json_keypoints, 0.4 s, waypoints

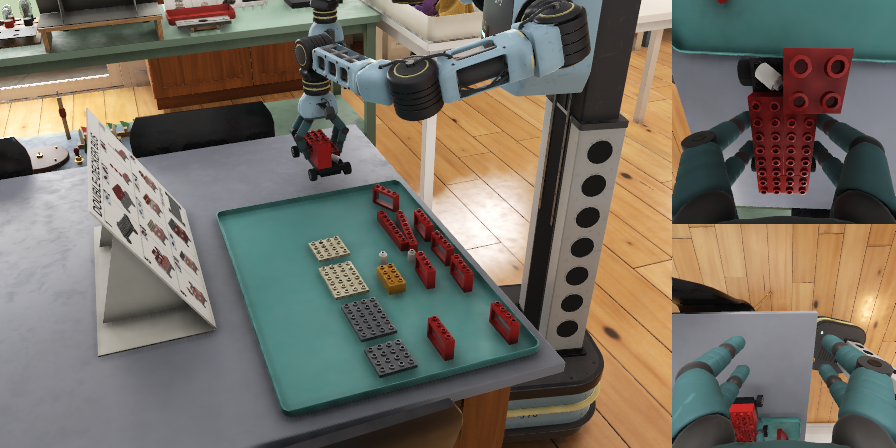R 459 -283 920, 0 1 -100, -98 -21 0, 80, tips 19 -48 131, 19 48 131, -19 48 131, -19 -48 131. L 502 2 846, -1 0 -100, 97 25 -1, 57, tips 19 36 131, 19 -37 131, -19 -37 131, -19 36 131. Base. Camera 574 1417 1510, -6 -85 -52, -100 9 -3
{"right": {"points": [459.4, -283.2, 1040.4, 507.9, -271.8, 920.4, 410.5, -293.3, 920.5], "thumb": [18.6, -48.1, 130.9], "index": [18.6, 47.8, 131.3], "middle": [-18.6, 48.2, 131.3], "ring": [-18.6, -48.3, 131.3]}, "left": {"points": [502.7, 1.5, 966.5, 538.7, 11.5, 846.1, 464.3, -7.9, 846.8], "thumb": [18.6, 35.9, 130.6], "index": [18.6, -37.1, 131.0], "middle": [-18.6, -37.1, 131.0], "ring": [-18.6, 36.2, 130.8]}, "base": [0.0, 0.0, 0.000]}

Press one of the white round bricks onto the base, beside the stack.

{"right": {"points": [459.4, -282.8, 1040.5, 507.9, -271.7, 920.4, 410.2, -293.2, 920.6], "index": [18.6, 48.6, 131.2], "middle": [-18.6, 48.7, 131.2], "ring": [-18.6, -49.2, 131.2]}, "left": {"points": [518.9, 47.2, 960.8, 548.8, 54.3, 840.8, 488.5, 39.8, 840.9], "thumb": [18.6, 15.8, 126.2], "index": [18.6, -3.9, 122.1], "middle": [-18.6, -5.1, 122.7], "ring": [-18.6, 5.3, 122.3]}, "base": [-0.1, 0.1, 0.000]}
